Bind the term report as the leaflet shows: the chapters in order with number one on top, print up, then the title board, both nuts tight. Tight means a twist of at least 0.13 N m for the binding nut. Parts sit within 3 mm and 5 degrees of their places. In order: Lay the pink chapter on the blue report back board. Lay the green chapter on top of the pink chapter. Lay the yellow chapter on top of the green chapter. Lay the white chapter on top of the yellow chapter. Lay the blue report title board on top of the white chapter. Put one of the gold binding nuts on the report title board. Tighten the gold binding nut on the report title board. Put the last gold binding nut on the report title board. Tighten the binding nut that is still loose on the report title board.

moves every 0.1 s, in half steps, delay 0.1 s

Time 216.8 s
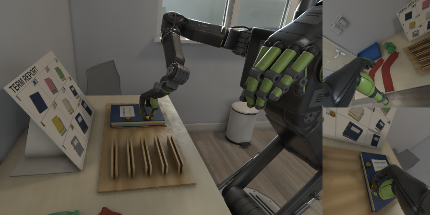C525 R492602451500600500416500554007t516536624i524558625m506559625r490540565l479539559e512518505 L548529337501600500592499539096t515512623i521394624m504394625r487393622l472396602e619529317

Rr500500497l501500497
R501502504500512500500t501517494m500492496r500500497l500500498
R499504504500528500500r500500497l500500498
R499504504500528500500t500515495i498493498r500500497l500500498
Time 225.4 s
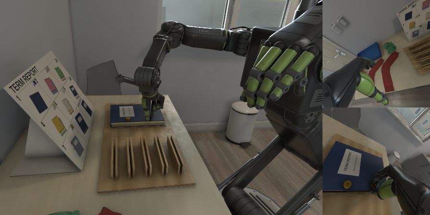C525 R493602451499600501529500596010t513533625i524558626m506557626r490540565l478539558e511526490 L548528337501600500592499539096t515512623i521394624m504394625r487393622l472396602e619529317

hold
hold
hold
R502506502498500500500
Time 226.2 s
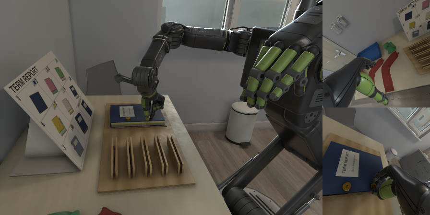C525 R493602451500600500533500594009t513533625i524558626m506556626r490540565l478539558e511527490 L548528337501600500592499539096t515512623i521394624m504394625r487393622l472396602e619529317

R501506504500532500500
R500506502500524500500
hold
hold
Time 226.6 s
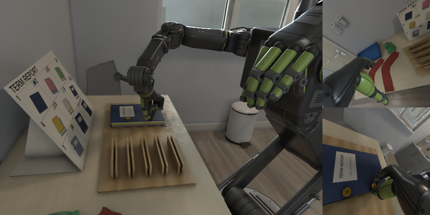C525 R492602451500600501547499588010t513532626i524558626m506557626r490540565l478539558e511527490 L548528337501600500592499539096t515512623i521394624m504394625r487393622l472396602e619529317

Rm500499499
Rt501506499
Rt502505499
hold
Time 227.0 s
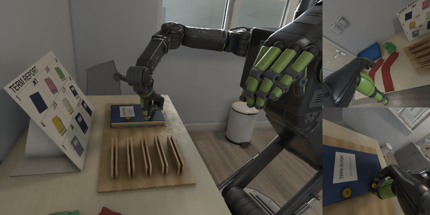C525 R492602451500600501548499588008t513534625i524557625m506557625r490540565l478539558e511527489 L548528337501600500592499539096t515512623i521394624m504394625r487393622l472396602e619529317

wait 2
Rt502506499
Rt503512497i499496499m500496499r500500499
Rt504521493i499492497m500493497r500500497l501501498
Rt505529489i498489496m500489495
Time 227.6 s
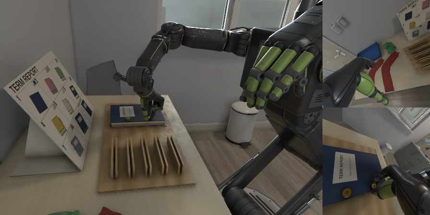C525 R492602451500600501547499588009t513533626i524557625m506556625r490540565l478539558e511527489 L548528337501600500592499539096t515512623i521394624m504394625r487393622l472396602e619529317

Ri497488496m499489495r500500497l501501498
Rr500500497l500500498
Rm499489495l500500498
Rt508526490r500500497l500500498
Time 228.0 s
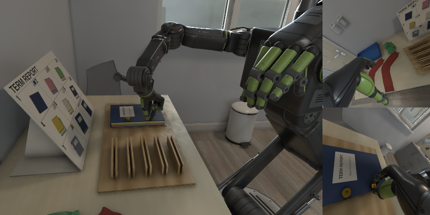C525 R492602451500600501547499588005t510535625i524555625m506556625r490540561l479540556e511527489 L548529337501600500592499539096t515512623i521394624m504394625r487393622l472396602e619529317

Rt508524490l500501498
Rt507515493i497486494r499501497l500501498
Rt505511495l500501498
R493508507500512502500l500501498
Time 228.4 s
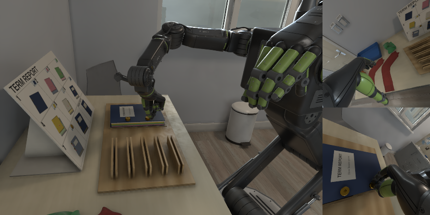C525 R493601451501600500547500588000t513550620i524557626m506550623r490540558l478541553e511527489 L548528337501600500592499539096t515512623i521394624m504394625r487393622l472396602e619529317

R493508507500526502500r500501499
R491508508500524502500
R491508510500512502500t504511495r500502499
hold
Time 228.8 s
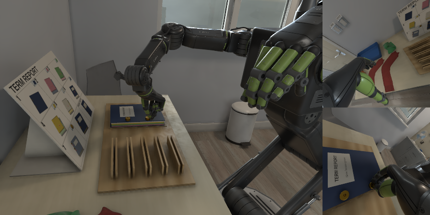C525 R494601450501600500558500582000t514550620i526558626m506551623r490542556l478542551e511528490 L548528337501600500592499539096t515512623i521394624m504394625r487393622l472396602e618529317

hold
hold
hold
R494500503t504510496i496487495m500495497
R496494503t502501499i497493497m500500499r500499502l500499501
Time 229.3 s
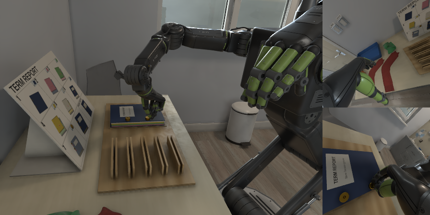C525 R494601451501600500559500581000t514550620i525558626m506551623r490543556l478542551e511528490 L548528337501600500592499539096t515512623i521394624m504394625r487393622l472396602e618529317

R496490503t501484503i499505499m500513501r500498507l500499504
R494486503500496502500t500476504i500511500m500514502r500498506l500498505
R493488505500470502500t500474504i500510499m501515502
R494496503500440500500t499476503i500506500r500500502
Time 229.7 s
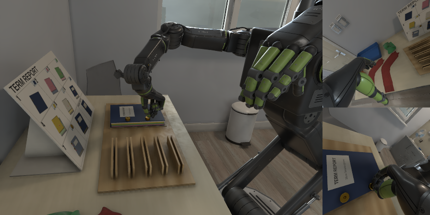C525 R493600451500600500558500581004t516542621i524562625m506561624r490541561l478541555e511527491 L547529337501600500592499539096t515512623i521394624m504394625r487393622l472396602e618529317

R498500502502412500500t500491501r500500502l501500502
R500498500500392502500t500500501r500500502
R500498502500384502500t500504500r500500502
R503500504502384502500r500500502l500500502
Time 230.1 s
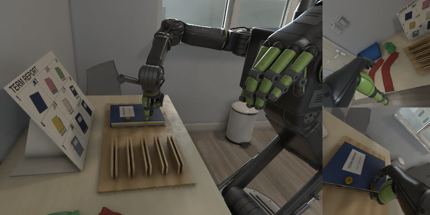C525 R492600451500600500501500600032t515522625i524569625m507568625r490541564l479540557e511523492 L548529337501600500592499539096t515512623i521394624m504394625r487393622l472396602e619529317

R502500502502384500500e505466544
R500500502500386500500r500499501
R500500502500386500500l500499501
R502500502500386500500e514502597
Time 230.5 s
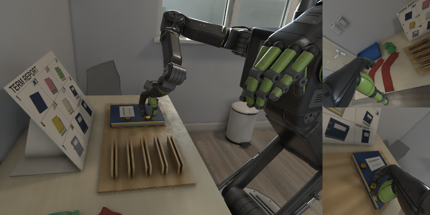C525 R492600451500600500424500565028t515525624i524569625m507568625r490541566l478540559e512516502 L548529337501600500592499539096t515512623i521394624m504394625r487393622l472396602e619529317

R502500502500386500500e521526614
R501502504500388500500e530530619
R499502504498402502500e535532600
R498502502498424502500e529528574
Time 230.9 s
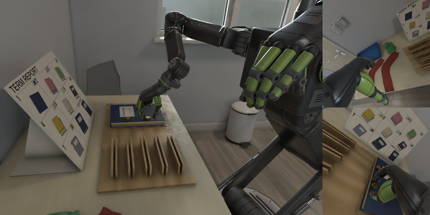C525 R493601451501600501401501484028t515525624i524569625m507568625r490540566l478539560e517519524 L548528337501600500592499539096t515512623i521394624m504394625r487393622l472396602e619529317

R498500502498458500500
R496498501498488500500
hold
hold
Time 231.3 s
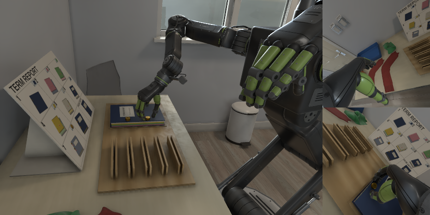C525 R492601451500600500413500450028t515525624i524569625m507568625r490540566l478539560e521522534 L548528338501600500592499539096t515512623i521394624m504394625r487393622l472396602e619529317

R501498504
R501498504500500500500t500504500i499498500m499498500r500500499l501500499
Ri500496500m500496500r500501500l501500500
Rt500504500i500496500m500496500
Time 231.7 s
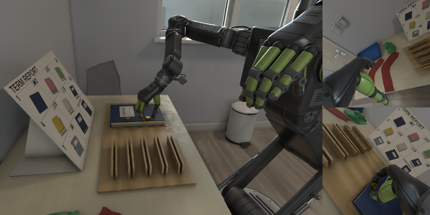C525 R492602451500600500413500450027t515526624i524568625m507568625r490540566l478539560e521522534 L548528337501600500592499539096t515512623i521394624m504394625r487393622l472396602e619529317

Rt500504500i500496500m500496500
R500498502t500504500i500496500m500495500
Rt500504500i500495500
Rt500504500i500495500m500498500
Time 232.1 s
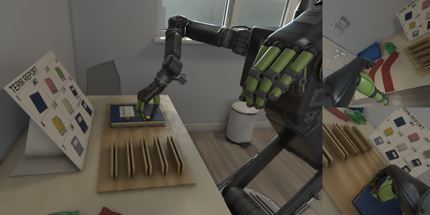C525 R492602451500600500413500450017t515531624i524563625m506562625r490541566l479539560e521522534 L548528337501600500592499539096t515512623i521394624m504394625r487393622l472396602e619529317

Rt500501500i500499500
Rt500508497i499497498m499496498r500500499l500500499
Rt501514495i499494497m499493497r500500497l500500497
Rt502517494i498492497m500491496l501500497
Rt502515495m500492497r500500497
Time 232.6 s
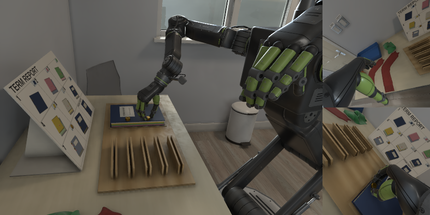C525 R492602451500600500413500450013t515533624i524561625m506561625r490541565l479539559e521522534 L548528337501600500592499539096t515512623i521394624m504394625r487393622l472396602e619529317

R500498500500502500500r500500497l501501497
R500498500500516500500
R502498502500530500500r500500497l500500498
R502498502500542500500r500500497l500500498
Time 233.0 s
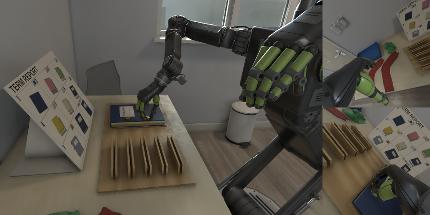C525 R492602451500600500411500454012t515533624i523561625m506560625r490541561l479540555e520522533 L548528337501600500592499539096t515512623i521394624m504394625r487393622l472396602e619529317

R502500500500548500500
R502500500500550500500t501515495r500501497l500501498
R500500502498550500500i499493498
R500500502500550500500m500493497
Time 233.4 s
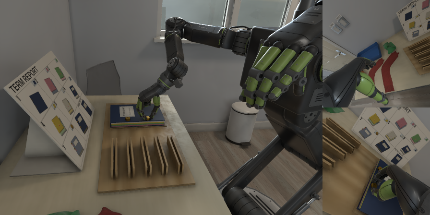C525 R492602451500600500401500487010t515535623i523560625m506559625r490541558l479540553e517524526 L548528337501600500592499539096t515512623i521394624m504394625r487393622l472396602e619529317

R500500502500546500500r499501499l500501499
R502500500500526500500m500493497
R502500500500508500500
hold
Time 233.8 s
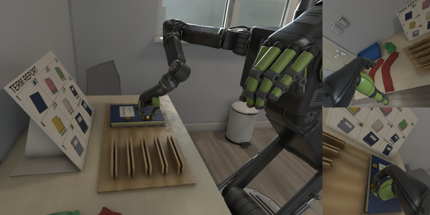C525 R492602451499600500402499517008t514536623i523558624m506559625r490542556l479541551e514526519 L548529337501600500592499539096t515512623i521394624m504394625r487393622l472396602e619529317

hold
R500500502500520498500
R500500502500540498500
R500502500500548500500t503514495i499494498r500501499
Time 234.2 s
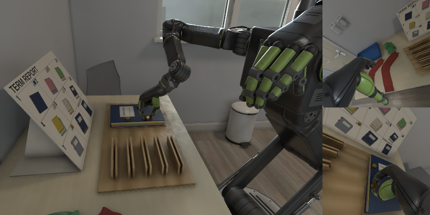C525 R492602451500600500403500523008t514536623i523558625m507559625r490542556l479541551e513526517 L548528337501600500592499539096t515512623i521394624m504394625r487393622l472396602e619529317

R500502502500548500500e491504459
R500500502500546500500
R500500502500542500500
R500500500498526500500
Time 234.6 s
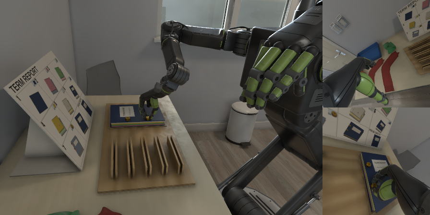C525 R492602451500600500417499555005t513537623i524558624m506557624r490543555l478541551e511527508 L548529337501600500592499539096t515512623i521394624m504394625r487393622l472396602e619529317

hold
Ri499494498
hold
R498500500500502500500m499494498
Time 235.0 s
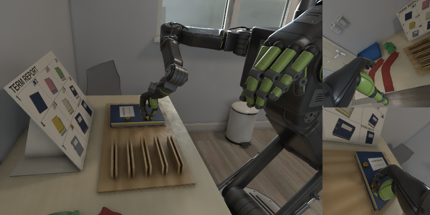C525 R492602451500600500424500565005t512538622i523558624m506557624r490543555l479541551e511528506 L548528337501600500592499539096t515512623i521394624m504394625r487393622l472396602e619529317

R498500500500518500500
R498502500500536500500t505511497
R498502500498544500500m500496498e498496466
R498506500498542500500e498484462 Le496502503
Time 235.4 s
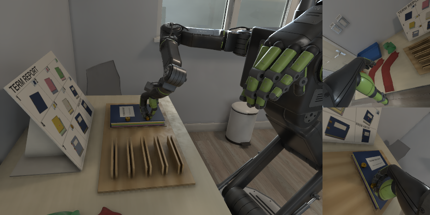C525 R492601451500600500434499575001t512541621i524558625m505556624r490543555l479541551e511529504 L548528337501600500592499539096t515512623i521394624m504394625r487393622l472396602e619529317

R498510502500528498500
hold
hold
hold
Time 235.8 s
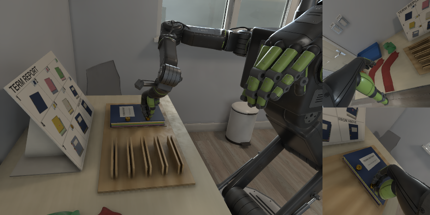C525 R492600451500600500451500587001t511542621i524557624m506557625r490543555l479541551e511526499 L548528337501600500592499539096t515512623i521394624m504394625r487393622l472396602e619529317

R498514502500518500500t505509497i499494498m500493497e500500486
R498514502500534500500t505511496m500493496e500492474
R498514502500526500500i498494498e500494478
Ri498494498
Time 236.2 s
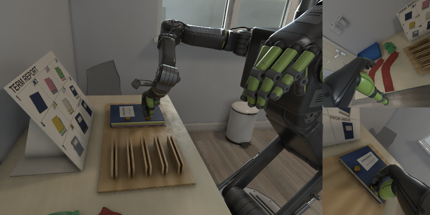C525 R492600451500600500462500592000t511542621i524557624m506557625r490543555l479541551e511525496 L548528337501600500592499539096t515512623i521394624m504394625r487393622l472396602e619529317

hold
hold
R498514502500520498500
R498514502500536498500e499510484
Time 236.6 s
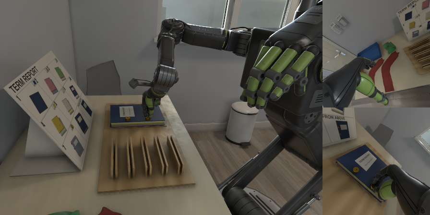C525 R492600451499600500466499594001t511542621i524557624m505558625r490543555l479541551e511524495 L548528337501600500592499539096t515512623i521394624m504394625r487393622l472396602e618529317

R498514502500526500500e500504488
Re500502490
hold
hold
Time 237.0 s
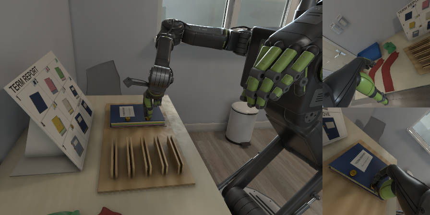C525 R492600451499600501483499599000t510542621i524556624m505558625r490543555l479541551e511524493 L548529337501600500592499539096t515512623i521394624m504394625r487393622l472396602e619529317

R498514502498520498500
R498514502498536498500e500510486
R500514502500526500500e500506490
Re501502492
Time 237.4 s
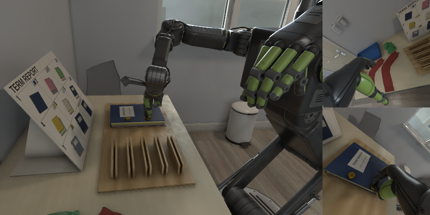C525 R492600451500600500496500600000t509542621i524556624m506558625r490543555l479541551e511524492 L548528337501600500592499539096t515512623i521394624m504394625r487393622l472396602e618529317

hold
R500514502498500498500
hold
R500514502498502498500
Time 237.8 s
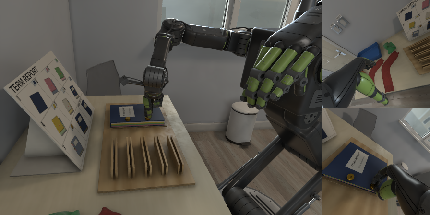C525 R492600451499600501500499600000t509542621i524556624m506558625r490543555l479541551e511524491 L548528337501600500592499539096t515512623i521394624m504394625r487393622l472396602e618529317

R500514502498518500500
R500514502498534500500
R500514502500526498500
R500514502500510498500
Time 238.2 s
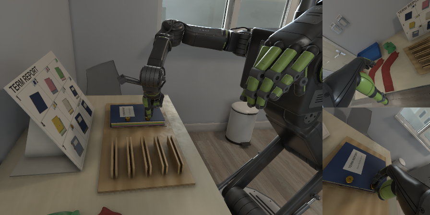C525 R492600451499600500513500599000t509542621i524556624m506558625r490543555l479541551e511525490 L548528337501600500592499539096t515512623i521394624m504394625r487393622l472396602e618529317

hold
hold
R500514502498518498500
R500514502498536498500e500502488
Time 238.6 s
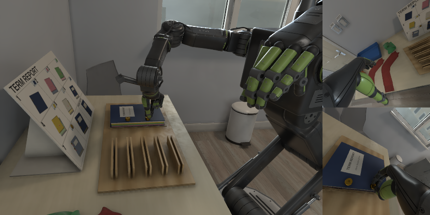C525 R492600451499600501518499598000t508542621i523556624m506558625r490543555l479541551e511525490 L548528337501600500592499539096t515512623i521394624m504394625r487393622l472396602e618529317

R500514502498528500500e500498488
Re501498494
hold
hold
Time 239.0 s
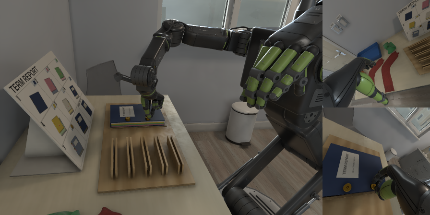C525 R492600451499600501535500594000t507542621i523556624m506558625r490543555l479541551e511524489 L548529337501600500592499539096t515512623i521394624m504394625r487393622l472396602e619529317

R500514500498518498500
R500514500498534498500
R500514500498526498500
hold
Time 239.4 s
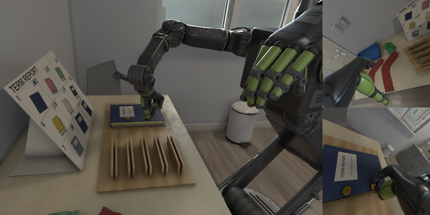C525 R492600451500600501546499589000t507543621i523556624m506558624r490543555l479541551e511525489 L548528337501600500592499539096t515512623i521394624m504394625r487393622l472396602e618529317

R498514500498502500500
hold
R498514502498504500500
R498514502498520500500
